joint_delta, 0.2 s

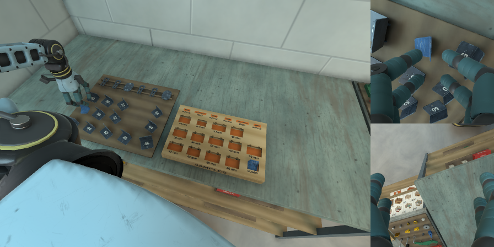R joints 104 90 -75 123 106 -114 -54, 333 -370 323, 0 0 -100, 0 100 0, 112, tips 19 -66 131, 19 66 131, -19 66 131, -19 -66 131. L joints 68 106 -97 81 -78 63 10, 252 660 61, 0 -1 -100, 78 62 0, 23, tips 19 19 131, 19 -20 131, -19 -19 131, -19 19 131. Torso joints 713. Base. Head 36 56. Camera 109 43 601, 45 33 -83, 59 -81 0

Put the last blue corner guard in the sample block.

Rt500500500i500500500r500500500 L499502501506497499505501t500500500i500499500m500500500r500500500 B500500500
